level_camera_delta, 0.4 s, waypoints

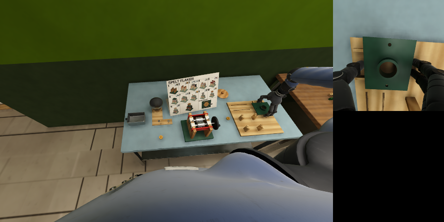R 817 872 589, 0 100 -1, 8 -1 -100, 118, tips 0 -72 176, 15 68 178, -15 69 178. Base. Camera 893, -1 84 54, 100 1 0

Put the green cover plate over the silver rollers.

R500498501500500500482t500519502i500485501m500486501 B500500500
